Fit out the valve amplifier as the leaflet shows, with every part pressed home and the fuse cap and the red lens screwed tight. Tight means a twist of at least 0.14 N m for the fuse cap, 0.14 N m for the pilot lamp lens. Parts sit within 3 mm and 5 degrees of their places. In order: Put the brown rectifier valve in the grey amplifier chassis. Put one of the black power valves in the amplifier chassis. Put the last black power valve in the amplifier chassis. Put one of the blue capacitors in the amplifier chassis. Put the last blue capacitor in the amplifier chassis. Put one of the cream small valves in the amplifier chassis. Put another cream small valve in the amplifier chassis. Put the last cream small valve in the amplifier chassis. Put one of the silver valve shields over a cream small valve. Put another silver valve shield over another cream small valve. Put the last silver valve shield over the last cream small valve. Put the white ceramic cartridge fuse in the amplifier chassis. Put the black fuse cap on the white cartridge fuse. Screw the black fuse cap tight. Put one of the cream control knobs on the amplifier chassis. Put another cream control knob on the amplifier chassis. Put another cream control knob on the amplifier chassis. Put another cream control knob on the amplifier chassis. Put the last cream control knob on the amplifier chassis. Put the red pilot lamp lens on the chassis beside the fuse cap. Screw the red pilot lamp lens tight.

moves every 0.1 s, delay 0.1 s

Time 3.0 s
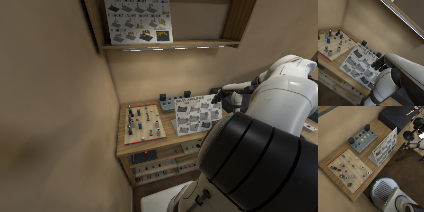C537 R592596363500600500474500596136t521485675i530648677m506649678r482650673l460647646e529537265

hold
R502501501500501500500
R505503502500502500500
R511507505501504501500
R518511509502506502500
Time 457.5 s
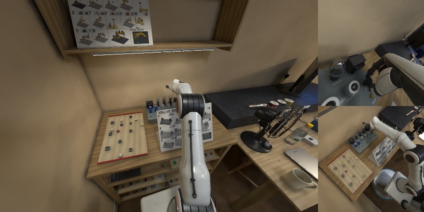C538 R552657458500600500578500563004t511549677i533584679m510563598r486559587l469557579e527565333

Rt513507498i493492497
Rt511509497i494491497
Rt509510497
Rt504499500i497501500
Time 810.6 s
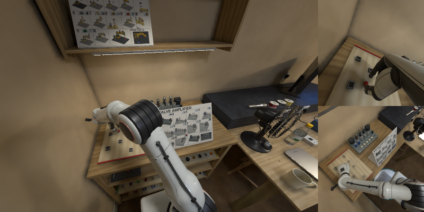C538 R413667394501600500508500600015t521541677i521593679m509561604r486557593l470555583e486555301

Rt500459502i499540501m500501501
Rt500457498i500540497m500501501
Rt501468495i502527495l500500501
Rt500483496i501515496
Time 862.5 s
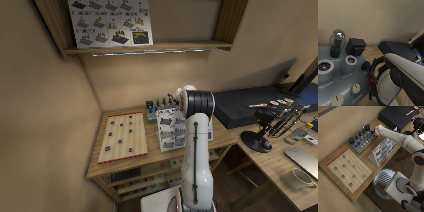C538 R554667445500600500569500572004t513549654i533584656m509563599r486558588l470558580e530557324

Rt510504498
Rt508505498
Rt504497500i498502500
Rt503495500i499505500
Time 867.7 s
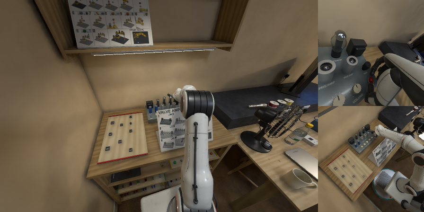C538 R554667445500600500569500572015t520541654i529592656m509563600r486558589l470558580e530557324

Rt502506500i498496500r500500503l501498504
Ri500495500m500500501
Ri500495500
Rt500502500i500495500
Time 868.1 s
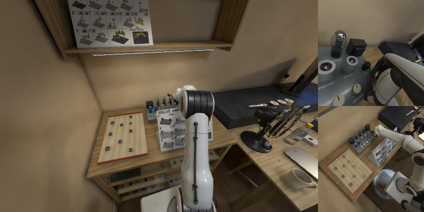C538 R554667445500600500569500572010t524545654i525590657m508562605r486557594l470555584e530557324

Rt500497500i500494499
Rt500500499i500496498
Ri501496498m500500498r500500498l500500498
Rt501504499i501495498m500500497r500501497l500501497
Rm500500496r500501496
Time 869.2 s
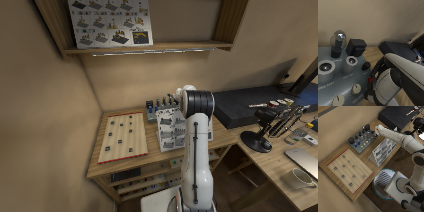C538 R554667445500600500569500572007t524546654i525586657m509562600r486558588l470556580e530557324

Rt501507498m500501498r500501498l501500499
Rt501508497i502491496
hold
Rt501509496i502490495m500500499r500500499l500501499
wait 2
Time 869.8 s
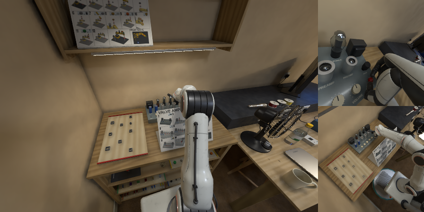C538 R554667445500600500569500572007t524546654i526586657m509562597r486558586l470557578e530557324

Rt501511496i501488495m500500498r499501498l500500499
hold
Rt501512495i502487494m500500498l500500498
hold
Rt502514494i503486493m500500499r500501499l501501499
hold
Rt502515493i503485492m500501498r500501498l501501499
hold
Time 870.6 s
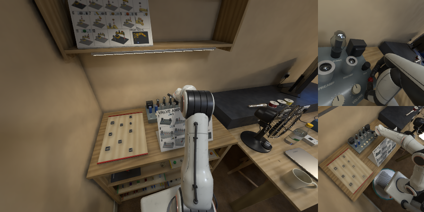C538 R554667445500600500569500572007t524546655i526586657m509563593r486560583l469558575e530557324

Rt502516493i503484491l500500499
hold
Rt502517493i503482491m500500499r500500498l500500499
R500499500
Rt502518492i502481490m500500498r500501498
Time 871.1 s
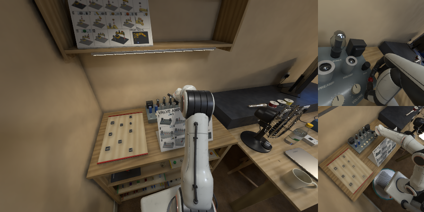C538 R554667445500600500569500572008t524546655i527585657m509563592r486560582l469558574e530557324

hold
Rt502520491i503481489l501501499
Rt502516493i503484492m500501498r500501498l500501498
Rt501511495i502488494m500501497r500501497l500501498
R500500499500501500500t501509496i502490495m500501498
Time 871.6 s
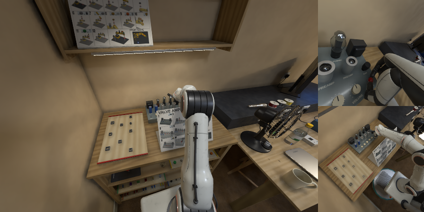C538 R554667445500600500569500572008t524545655i525585657m509564590r486561580l469559573e530557325

R500500499500502500500r499500500
R500500499500503500500m500500501
R500500499500504500500t502512495i502489494
R500499499500504500500t502511496i502490495
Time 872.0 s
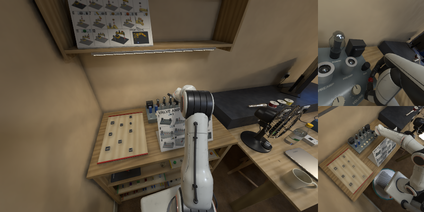C538 R554667445500600500571500570008t524545655i525585657m509565588r485561579l468560572e529557325

R500499499500504500500t502513495i502488494
R500500499500504500500t502512495i502489494
R500500499500504499500t501510496i501491495
R500499499500504499500i502490495
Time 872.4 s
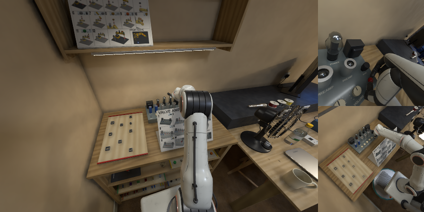C538 R554667445500600500575500566008t524545655i525585657m509565589r485561579l468560572e529558326

R500499499500504500500t502513495i503488494
R500499499501503500500t502512495i502489494
R500500499501503500500t502510496i502491495
R500500499500504500500t502511495i502489494
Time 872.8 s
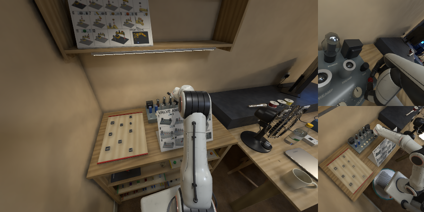C538 R554667445500600500579500561008t524545655i526585657m509565589r485561579l468560572e528559326

R500499499499504500500i502490495
R499499499500504500500t502513495i501488494
R499499499500504500500t502512495i501489494
R500499499500504500500t502510496i501490495
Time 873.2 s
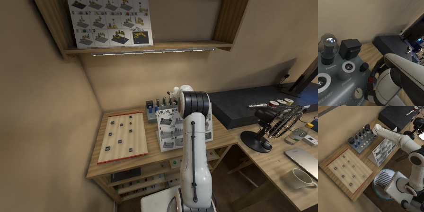C538 R554667445500600500582500557008t524545655i526585657m509565589r485561579l468560572e528559327

R500500499500504500500
R500500499500504499500i502491495
R500499499500503499500i502490495
R499499499500503500500t502513495i502488494l501500501
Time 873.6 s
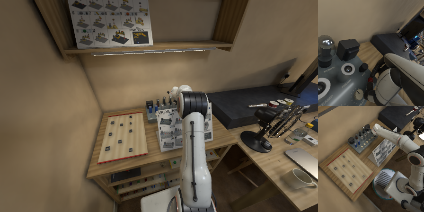C538 R554667445500600500586500551008t524545655i525585657m509565589r485561579l468560572e527561328

R499499499500504500500t502512495i502489494l501500500
R499500499500504500500t502509496i502491495
R500500499500504500500t502511495i502489494
R500499499500504500500t502513494i502487493
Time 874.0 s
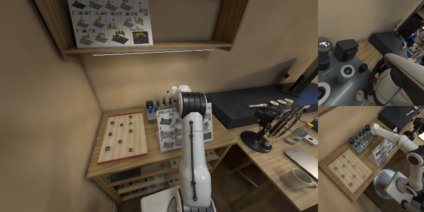C538 R554667445500600500588500547008t524545655i525585657m509565589r485561579l468560572e527561329

R499499499500504500500t502515493i503485492
R499499499500504500500t502514494i503486493
Rt502511495i502489494
Rt502513494i502487493
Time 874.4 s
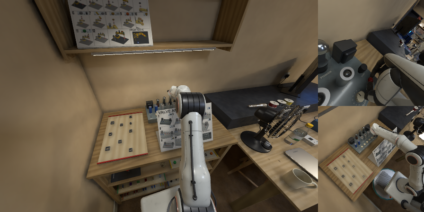C538 R554667445500600500591500542008t524545655i525585657m509565589r485561579l468560572e526563330

Rt502515493i502485492
Rt502517492i503483491
Rt503519491i504481490
Rt502510496i502490496
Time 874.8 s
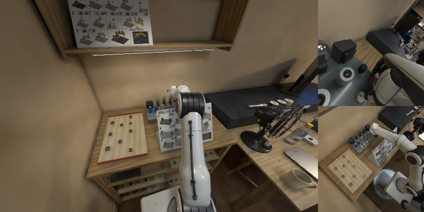C538 R554667445500600500591500541008t524546655i525585657m509565589r485561579l468560572e526563331

Rt500499500i500499500l500500501
Ri499501500l500500501
Rt500498500i499502500l501500500
Rt500497500i499503500l501500499
Rt500496500i499503500
Rt500490500i499510499m500498506r501497504l501497503
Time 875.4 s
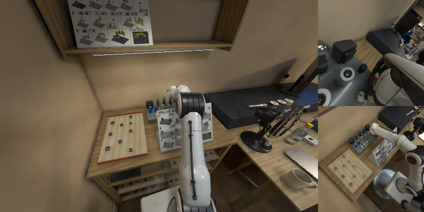C538 R554667445500600500591500541010t524544655i525587657m509565589r485561579l468560572e526563331

Rt500487501i499511499m500497510r501496505l500498504
Rt500487502i499508499m500497511r500499507l501497508
Rt501490501m500500509r500499505l501499505
Rt501493499m500501506l502497505
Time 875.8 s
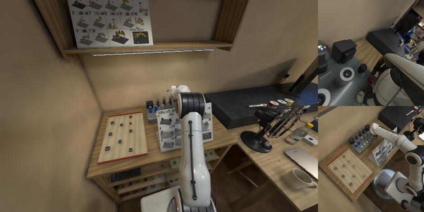C538 R554667445500600500591500541025t523534655i524598656m509561598r486558584l468557576e526563331

Rm500501504r500500503l501498504
Rt502499499r500500503l501499503
Rt502500500r500500503
Rt502501500m500500501r500500503l500501502
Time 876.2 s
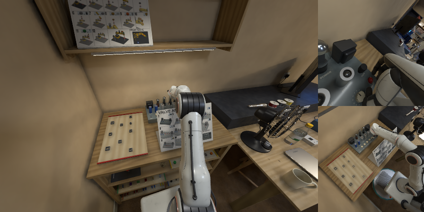C538 R554667445500600500591500541031t522528654i524599656m509562605r486558589l470554582e526563331

R500499500t502502501r500500503
Rt502503501
Rt503503501
Rt503503500
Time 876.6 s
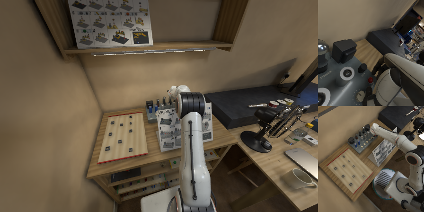C538 R554667445500600500591500541029t522530655i524599656m509562605r486558593l470555584e526563331

hold
Rt502503500
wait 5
R500499500500494500500t502502499
R500499500500487500500
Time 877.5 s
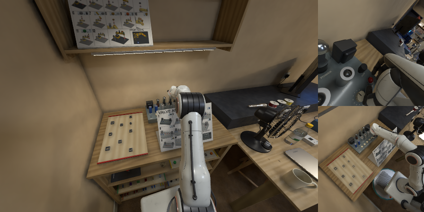C538 R554667445500600500591500541026t523533655i524599656m509562606r486558593l470555584e526563331

R501499499501485499500
R501498499501484500500t499500500
R500498499500484500500
R501499499500484500500
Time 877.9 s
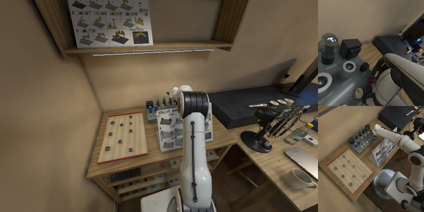C538 R554667445500600500580500560024t525535654i524599656m509562606r486558593l470555584e528559327

R501499499501484500500
R501498499501484501500
R501499499501484501500
R501499500501484501500
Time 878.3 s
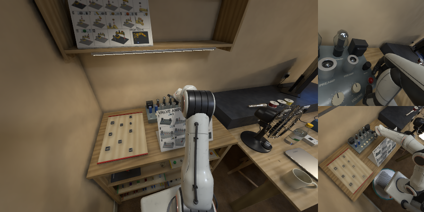C538 R554667445501600500563500577024t524535654i524599656m509562606r486558593l470555584e530556324

R500499499500484500500
R501498499500485500500
R500498499501490501500
hold
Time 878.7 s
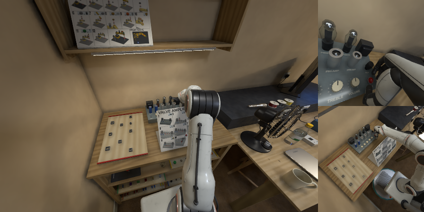C538 R554667445501600500543500590024t524535654i524599656m509562606r486558593l470555584e533555322

R500499499
hold
Rt500503500i500498500
Rt500505500i500495500
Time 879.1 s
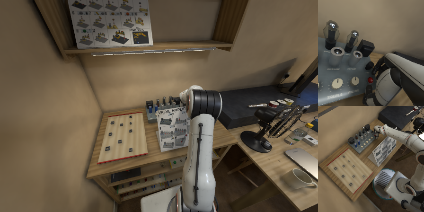C538 R554667445500600501540499592024t524535654i524599656m509562606r486558593l470555584e534555321

hold
Rt500503500i500495500
Rt500502500i500495500
hold
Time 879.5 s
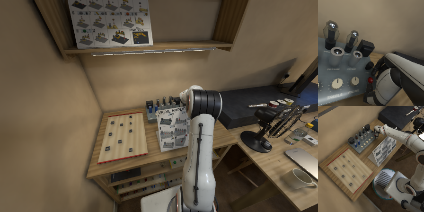C538 R554667445500600501540499592017t524539654i524594656m509562606r486558593l470555584e534555321

Rt500502500i500495500
Rt500503500i500495500
Ri500495500
Rt500503500i501495500
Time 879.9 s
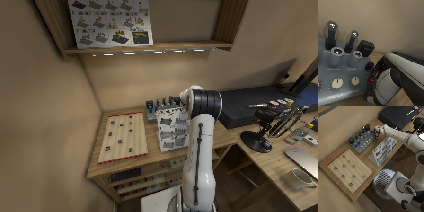C538 R554667445500600501540499592011t524543654i525588657m509562605r486558593l470555584e534555321

Rt500503500i501495500
Rt500504500i500499500
Rt500499500i500499499
Rt501506497i501492496m500500498r500500499l501501499
Rt502513494i503485493m500499495r500500496l501501496
Rt501511495i502488494
